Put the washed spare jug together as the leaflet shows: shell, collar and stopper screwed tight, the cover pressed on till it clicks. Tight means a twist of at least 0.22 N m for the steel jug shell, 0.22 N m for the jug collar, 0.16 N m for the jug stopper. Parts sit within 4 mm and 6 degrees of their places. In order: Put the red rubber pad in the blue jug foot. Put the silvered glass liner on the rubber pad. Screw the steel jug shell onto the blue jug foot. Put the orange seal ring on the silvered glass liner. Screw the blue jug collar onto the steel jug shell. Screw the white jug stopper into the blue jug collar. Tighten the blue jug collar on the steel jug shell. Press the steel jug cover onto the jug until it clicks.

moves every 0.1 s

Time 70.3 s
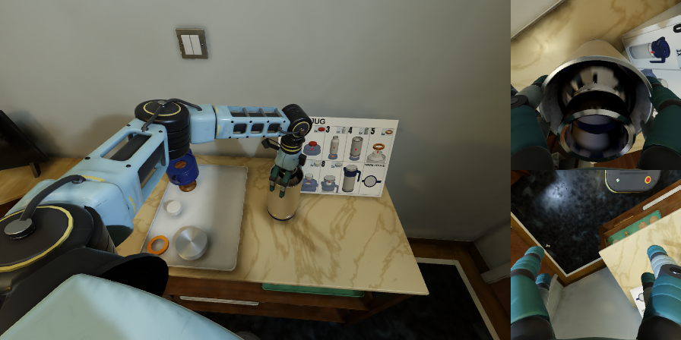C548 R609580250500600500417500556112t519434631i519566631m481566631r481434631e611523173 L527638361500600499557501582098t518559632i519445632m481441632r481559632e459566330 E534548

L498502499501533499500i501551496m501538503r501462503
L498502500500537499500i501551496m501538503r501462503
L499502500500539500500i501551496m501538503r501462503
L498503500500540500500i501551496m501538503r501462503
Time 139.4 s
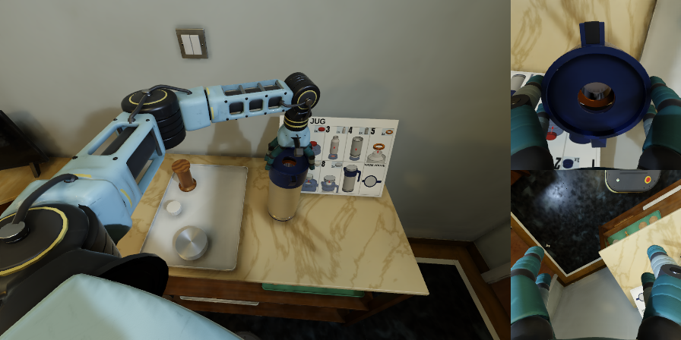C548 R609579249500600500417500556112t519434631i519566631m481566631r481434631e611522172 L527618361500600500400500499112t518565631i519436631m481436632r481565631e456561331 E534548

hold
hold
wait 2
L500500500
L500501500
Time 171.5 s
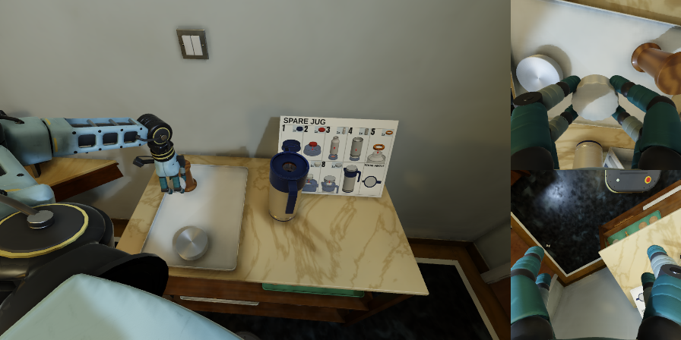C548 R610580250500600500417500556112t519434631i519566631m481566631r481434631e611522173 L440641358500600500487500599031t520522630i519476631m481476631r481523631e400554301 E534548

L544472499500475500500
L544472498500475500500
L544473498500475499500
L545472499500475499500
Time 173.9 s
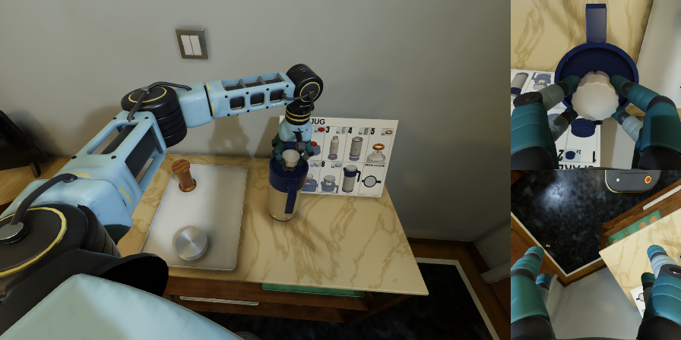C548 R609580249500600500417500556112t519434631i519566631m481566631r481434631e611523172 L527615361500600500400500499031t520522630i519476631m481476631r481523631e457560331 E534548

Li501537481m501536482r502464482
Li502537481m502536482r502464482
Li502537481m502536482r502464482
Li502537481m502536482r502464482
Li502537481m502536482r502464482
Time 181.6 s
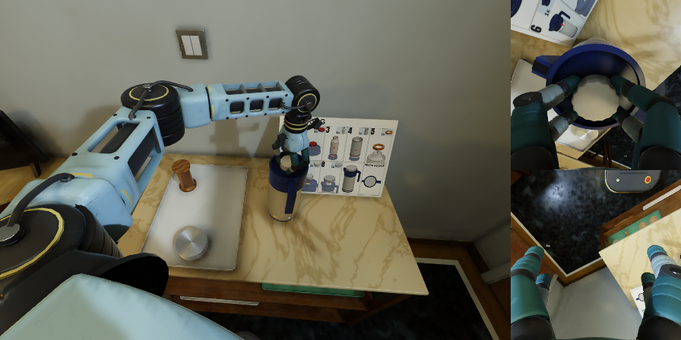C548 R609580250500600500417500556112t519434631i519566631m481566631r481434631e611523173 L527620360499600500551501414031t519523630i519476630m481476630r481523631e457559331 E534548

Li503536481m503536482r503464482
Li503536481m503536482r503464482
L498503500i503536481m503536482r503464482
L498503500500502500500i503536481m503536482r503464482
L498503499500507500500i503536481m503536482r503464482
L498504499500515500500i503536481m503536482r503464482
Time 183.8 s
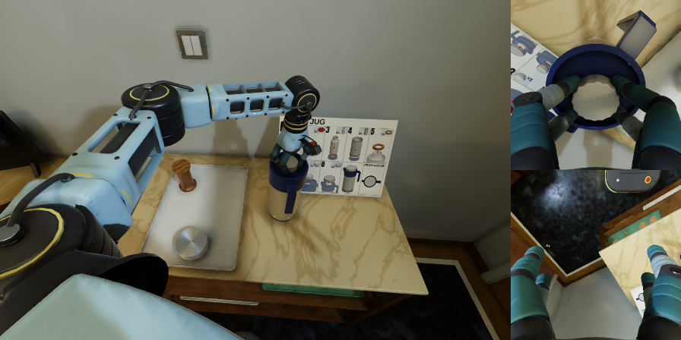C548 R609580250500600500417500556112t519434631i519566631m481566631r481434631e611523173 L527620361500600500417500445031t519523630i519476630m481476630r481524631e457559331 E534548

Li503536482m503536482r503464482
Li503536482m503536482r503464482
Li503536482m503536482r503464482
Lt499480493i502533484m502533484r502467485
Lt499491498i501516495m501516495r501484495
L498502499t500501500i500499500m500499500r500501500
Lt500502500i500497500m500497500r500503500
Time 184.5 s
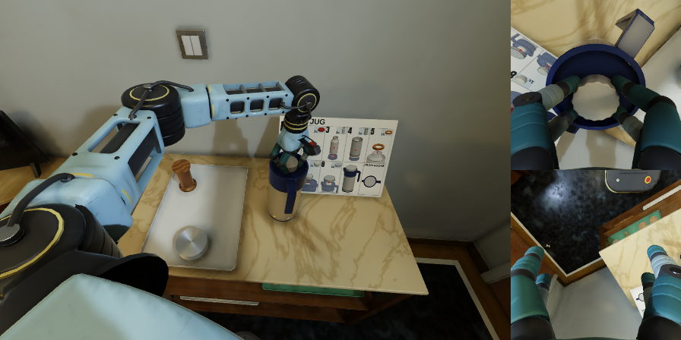C548 R609580250500600500417500556112t519434631i519566631m481566631r481434631e611523173 L527620361500600500415500447033t519524631i519475630m481475630r481524631e457559331 E534548

L498501500t500504500i500496500m500496500r500504500
L498500500t500509500i500492500m500492500r500509500
Lt499510500i500490500m500491500r500511500
L499499499i500490500m500491500r500510500
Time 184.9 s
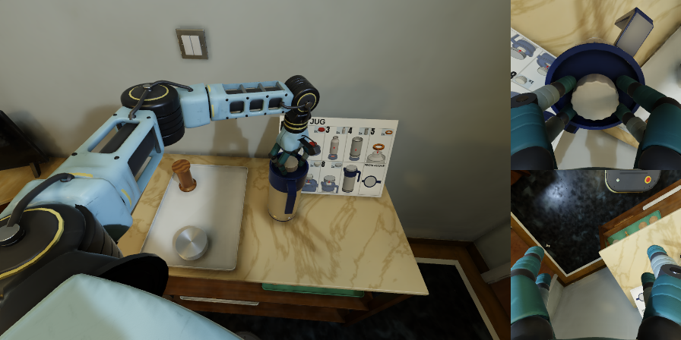C548 R609580250500600500417500556112t519434631i519566631m481566631r481434631e611523172 L527620361500600500415500447047t519532631i519469630m481468630r481531631e457559331 E534548

Lt500502501i500493501m500493501r500507501
Li500498501r500501501
Li500502500m500501500r500498500
Lt500499500i500503500m500503500
hold
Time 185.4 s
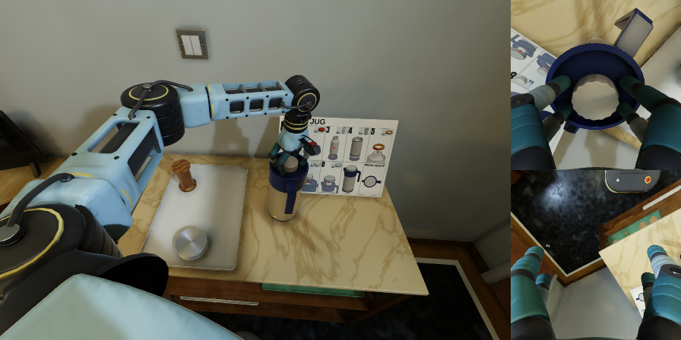C548 R609580250500600500417500556112t519434631i519566631m481566631r481434631e611523172 L527620360500600500415500447053t519534631i519465631m481464631r481535631e457559331 E534548

hold
L498497499i500501500
L498496499501497499500m500501500
L498496499501488499500
L499498499500475500500
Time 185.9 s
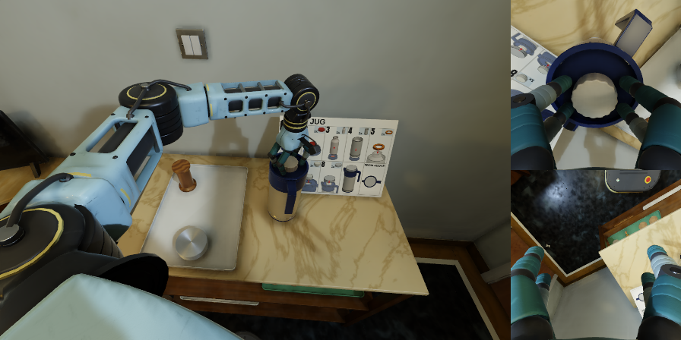C548 R609580250500600500417500556112t519434631i519566631m481566631r481434631e611523172 L526619360500600500417501444052t519534631i519466631m481465631r481535631e456558331 E534548

L499499499500459500500
L499500499500447500500
L499500499500440500500
L499500499500438500500
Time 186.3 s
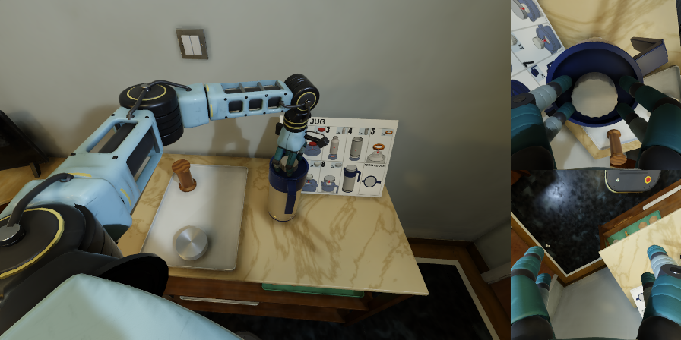C548 R609580250500600500417500556112t519434631i519566631m481566631r481434631e611523172 L527619360500600500458500409052t519534631i519466631m481466631r481535631e456559331 E534548

L499500499500437500500e502498500
L499500499500437500500
L499499500500437500500
L500499500500437500500
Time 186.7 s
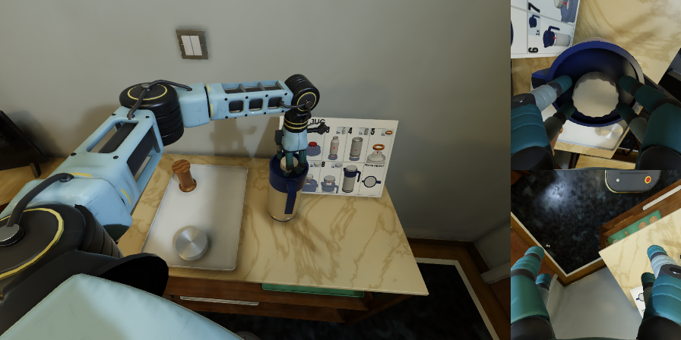C548 R609580250500600500417500556112t519434631i519566631m481566631r481434631e611523172 L527619360500600500530500405052t519534631i519466631m481466631r481535631e456558331 E534548

L499499500500437500500
L499499499500437500500
L499499499501436500500
L499500499501436500500
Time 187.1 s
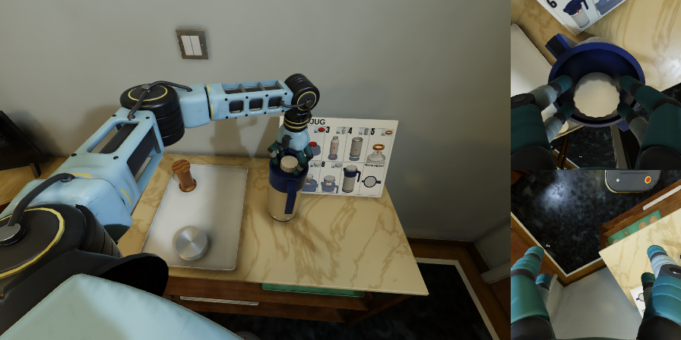C548 R609580250500600500417500556112t519434631i519566631m481566631r481434631e611523172 L527619360500600500586500449052t519534631i519466631m481466631r481535631e456559331 E534548

L499500499501437500500
L499500499500437500500
L499500499500437500500
L499500499500437500500
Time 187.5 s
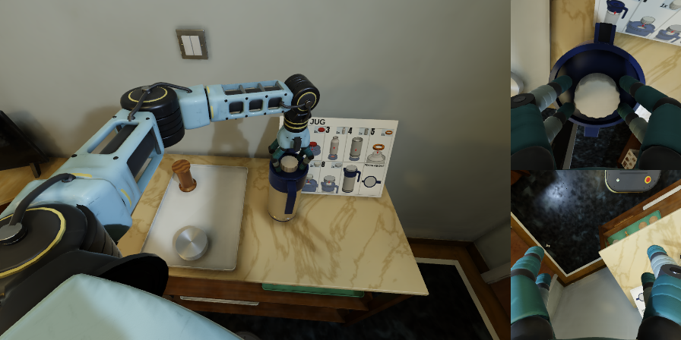C548 R609580250500600500417500556112t519434631i519566631m481566631r481434631e611523172 L527619360500600500598500521052t519534631i519466631m481466631r481535631e456560331 E534548

L499499499500437500500
L499499499500437500500e501498500
L499499500500437500500
L499500500500437500500
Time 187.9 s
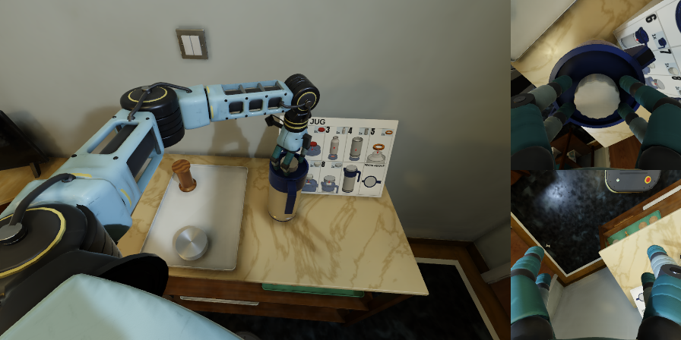C548 R609580250500600500417500556112t519434631i519566631m481566631r481434631e611523172 L527619361500600500558500581052t519534631i519466631m481466631r481535631e456559331 E534548

L499500500500437500500
L499500499500439500500
L499500499500449500500
L499500499500462500500
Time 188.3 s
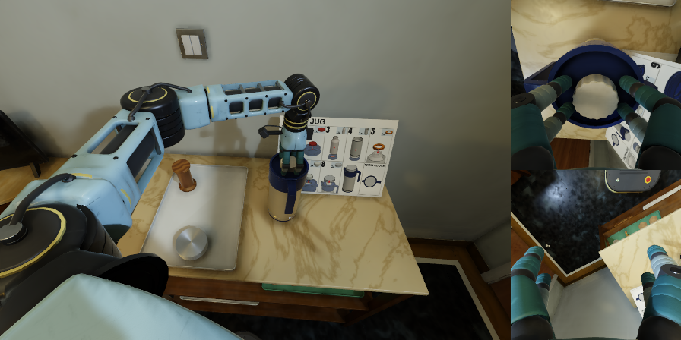C548 R609580250500600500417500556112t519434631i519566631m481566631r481434631e611523172 L527619361500600500492500600052t519534631i519466631m481466631r481535631e456560331 E534548

L499499499500478500500
hold
hold
hold
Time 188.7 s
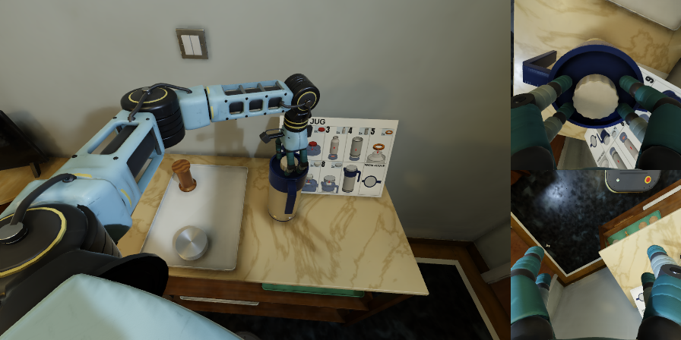C548 R609580250500600500417500556112t519434631i519566631m481566631r481434631e611523172 L527619361500600500473500596052t519534631i519466631m481466631r481535631e456560331 E534548

L499500499
Lt500497500i500502500m500502500r500498500
Lt500495500i500505500m500505500r500495500
L500499499t500495500
Lt500495500i500505500m500505500r500495500
Lt500495500i500505500m500505500r500495500
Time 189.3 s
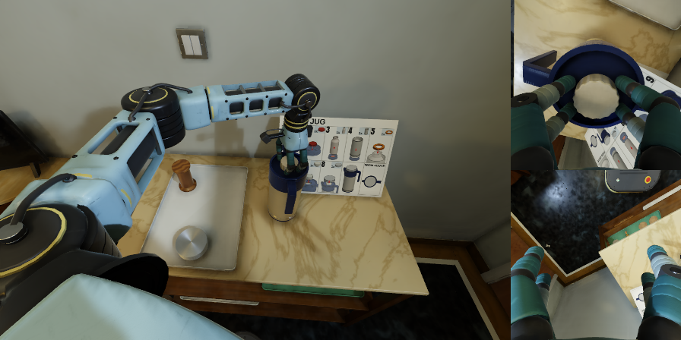C548 R609580250500600500417500556112t519434631i519566631m481566631r481434631e611523172 L527619361500600500473500596042t519529631i519470631m481470631r481530631e456560331 E534548

Lt500494500i500505500m500505500r500495500
Lt500494500i500505500m500505500r500495500
Lt500500499i500505500m500505500r500495500
Lt500497499i500504499m500504499r500497499
Lt500486495i500518494m500519494r500482494
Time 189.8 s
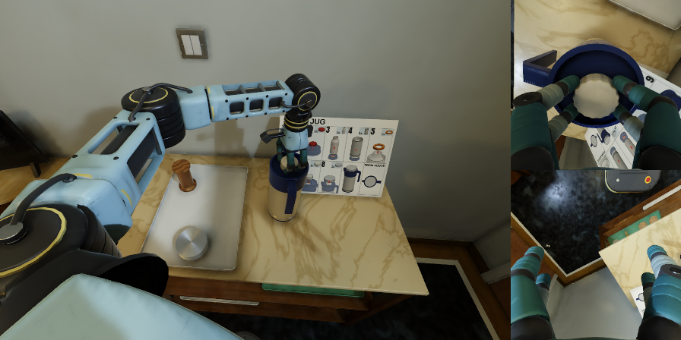C548 R609580250500600500417500556112t519434631i519566631m481566631r481434631e611523172 L527619361500600500473500596035t519525631i519475631m481474631r481526631e457560331 E534548

Lt500479493i500528489m500529489r500472489
Lm500527489
Lt499482494i500526490
L499499499
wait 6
L499501499
L499502499
L499503499500502500500
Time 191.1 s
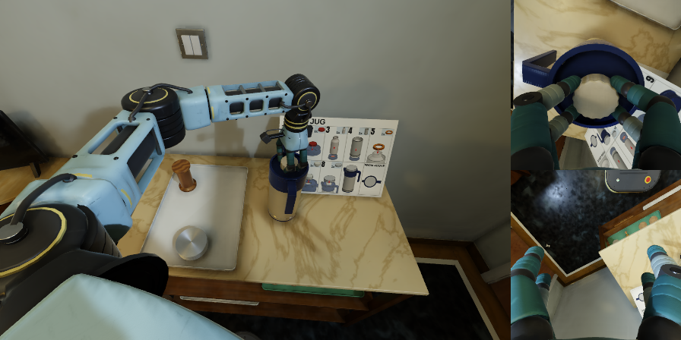C548 R609580250500600500417500556112t519434631i519566631m481566631r481434631e611523172 L527619361500600500473500596030t519523630i519476631m481476631r481524630e457560331 E534548

L499503499500505500500t499482494i500528489m500528489r500473489
L498502500500509500500t499479492i500531486m500531486r500469486
L498502500500511500500t499477491i500534484m500535483r500466484
L498502500500510500500t499476490i500535482m500536482r500464483
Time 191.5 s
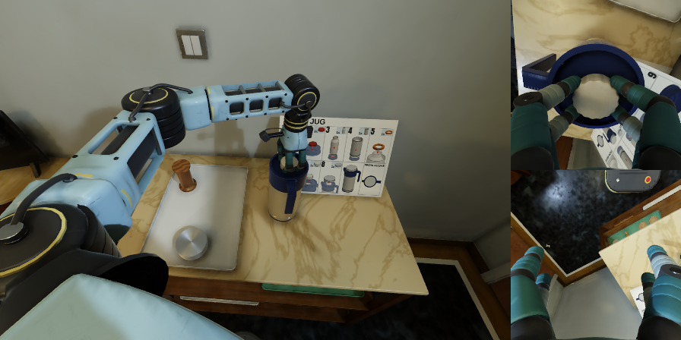C548 R609580250500600500417500556112t519434631i519566631m481566631r481434631e611523173 L527619361500600500483500598030t519522630i519476630m481476631r481524630e456560331 E534548

L498502500500508500500
hold
hold
hold
hold
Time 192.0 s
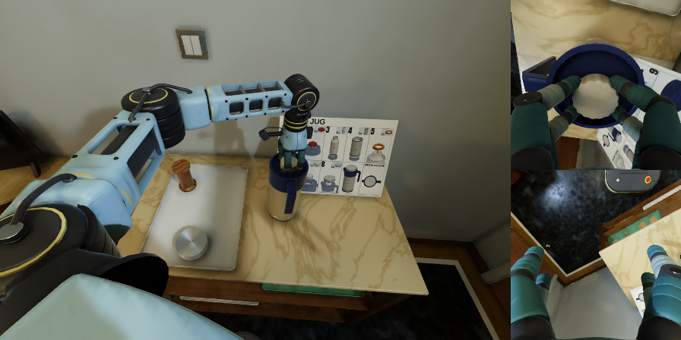C548 R609580250500600500417500556112t519434631i519566631m481566631r481434631e611523173 L527619361500600500488500599030t519522630i519477630m481476631r481524630e456560331 E534548

L499502499500507500500
L499502499500516500500
L499502499500527500500
L499502499500536500500
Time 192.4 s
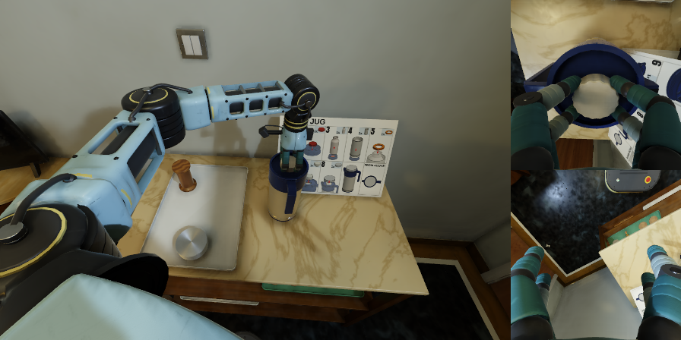C548 R609580250500600500417500556112t519434631i519566631m481566631r481434631e611523173 L527619361500600499507500600030t519522630i519477630m481476631r481524630e457560331 E534548

L499502499500541500500
L499502499501543500500
L499502499501544500500
L499502499500544500500
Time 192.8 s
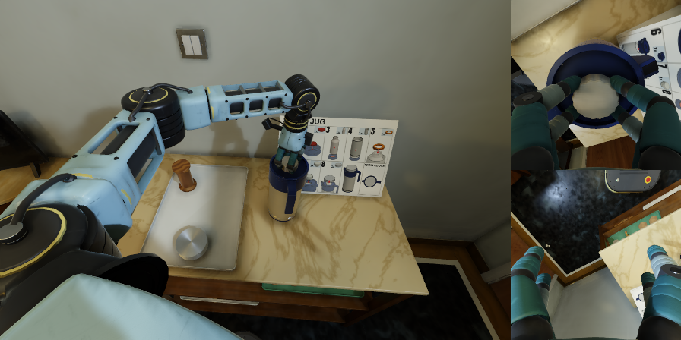C548 R609580250500600500417500556112t519434631i519566631m481566631r481434631e611523173 L528619361500600500554500584030t519522630i519477630m481476631r481524630e457560331 E534548

L499502499500544500500
L499502499500544500500
L499502499500544500500
L499502499500544500500
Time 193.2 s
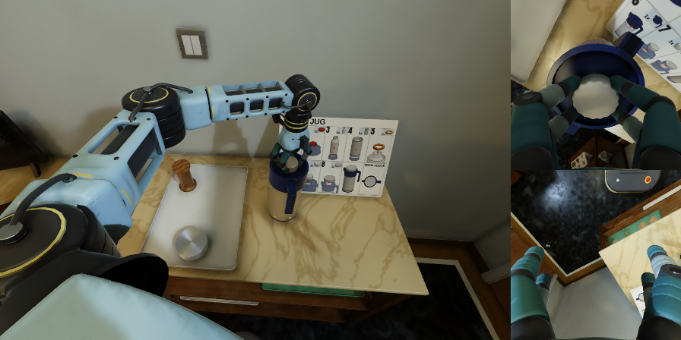C548 R609580250500600500417500556112t519434631i519566631m481566631r481434631e611523173 L528619361500600500588500547030t519522630i519477630m481476631r481524630e457560331 E534548

L499502499500544500500
L499502500500544500500
L499502499500544500500
L499502499500544500500
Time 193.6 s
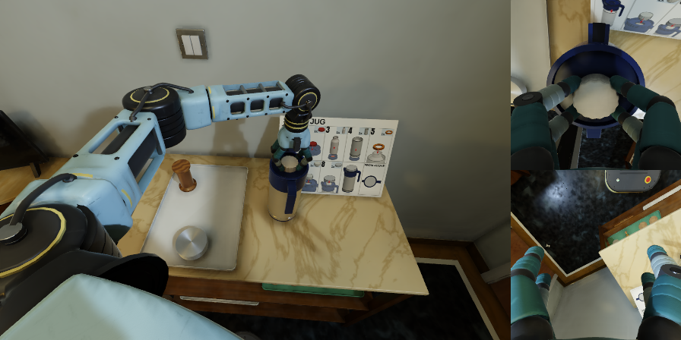C548 R609580250500600500417500556112t519434631i519566631m481566631r481434631e611523173 L528619361499600500600501499030t519522630i519477630m481476631r481524630e457560331 E534548

L499502499500544499500e499496500
L499502500500544499500
L498502500500544500500
L499502500500544500500
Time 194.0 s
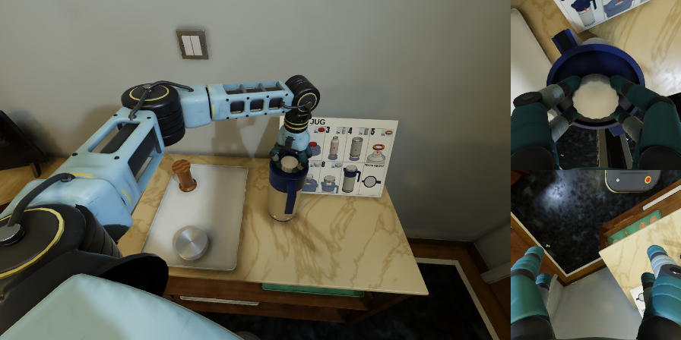C548 R609580250500600500417500556112t519434631i519566631m481566631r481434631e611523173 L528620361500600500587500450030t519522630i519477630m481476631r481524630e457559331 E534548

L499502500500544500500
L499502500500543500500
L498502500500537500500
L498502500500529500500
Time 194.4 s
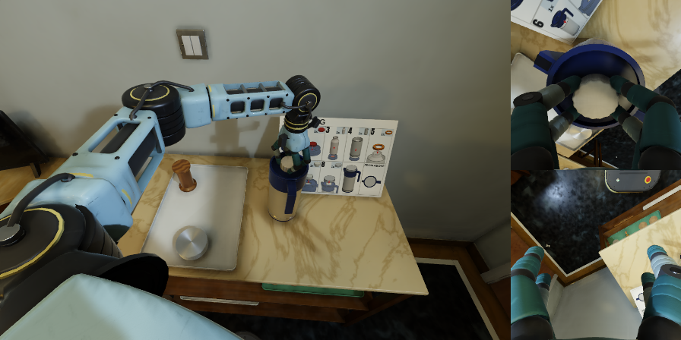C548 R609580250500600500417500556112t519434631i519566631m481566631r481434631e611523173 L528620361499600500555500417030t519522630i519477630m481476631r481524630e457559331 E534548

L498502500500518499500
hold
hold
L499502500500501500500
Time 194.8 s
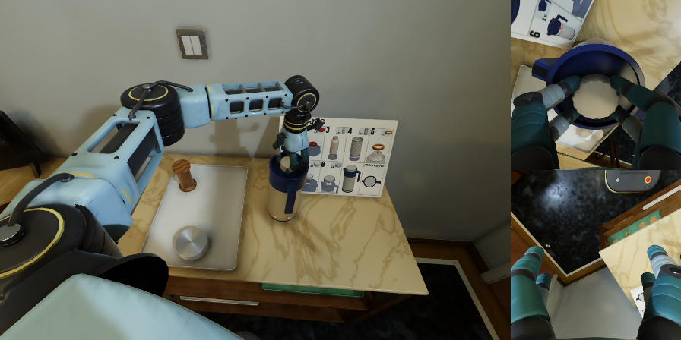C548 R609580250500600500417500556112t519434631i519566631m481566631r481434631e611523173 L527620361500600500545500411030t519522630i519477630m481476631r481524630e457559331 E534548

hold
hold
L499502500500503500500
L499502500500507500500
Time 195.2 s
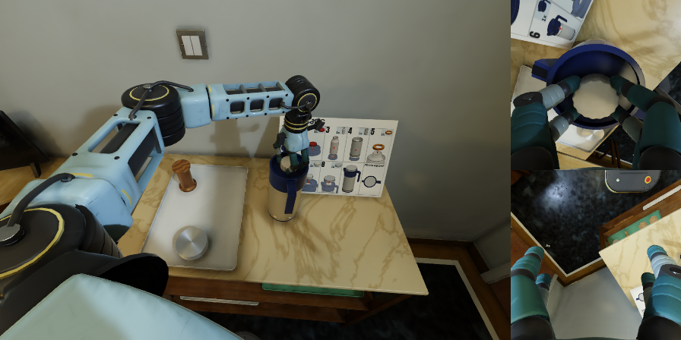C548 R609580250500600500417500556112t519434631i519566631m481566631r481434631e611523173 L528620361500600500544500410030t519522630i519477630m481476631r481524630e457559331 E534548

L498502500500512500500
L498502500500516500500t499477491i501535482m501536481r501465482
L498502500500519500500
L499502500500520500500
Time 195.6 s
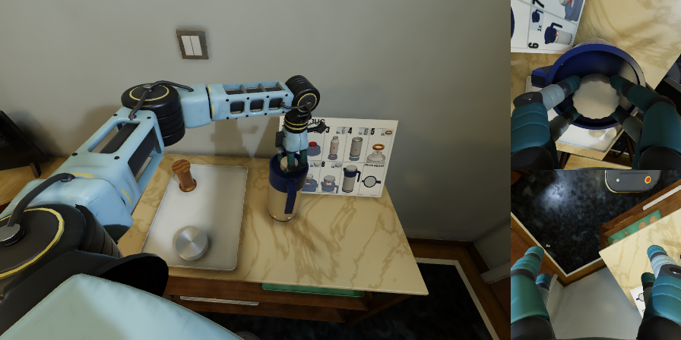C548 R609580250500600500417500556112t519434631i519566631m481566631r481434631e611523173 L527620361500600500527500404030t519522630i519477630m481476630r481524630e457559331 E534548

L499502499500517500500
L499502499500513500500
L499502499500508500500
hold
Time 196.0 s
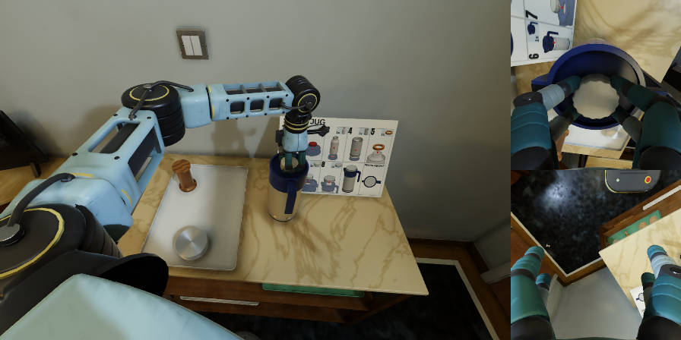C548 R609580250500600500417500556112t519434631i519566631m481566631r481434631e611523173 L527620360500600500513500401030t519522630i519477630m481476630r481524630e457559331 E534548

hold
Li501535482m501536481r501465482
Li501535482m501536481r501465482
Li501535482m501536481r501465482
L498502500500505500500i501535482m501536481r501465482
L499503500500511500500i501535482m501536481r501465482
